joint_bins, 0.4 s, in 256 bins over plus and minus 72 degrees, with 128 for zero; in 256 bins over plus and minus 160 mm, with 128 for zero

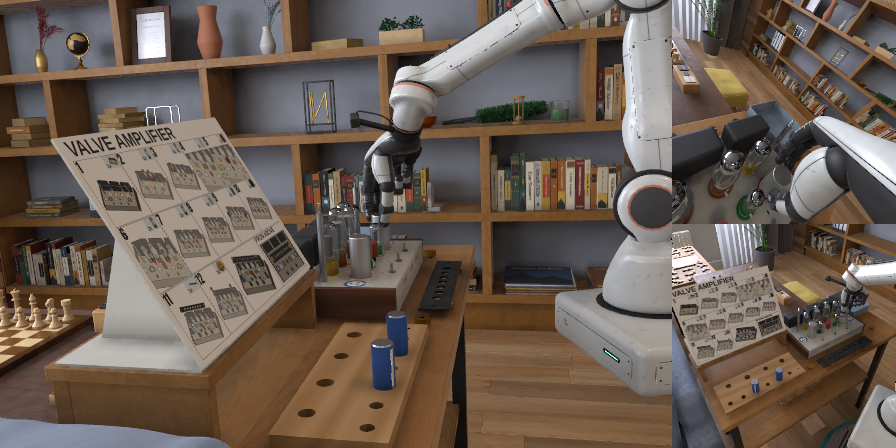R joints 31 -3 120 -55 50 68, 462 -343 913, 8 -1 -100, 10 -100 1, 41, tips 21 35 177, 34 97 178, 9 98 178, -14 57 91, -30 57 82. Torso joints 377. Base. Camera 700 1028 1178, -10 -98 -20, -99 12 -6

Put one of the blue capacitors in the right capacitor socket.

128 126 126 130 132 123 77 128 128 128 128 128 128 128 128 128 128 128 129 128 127 130 128 128 128 128
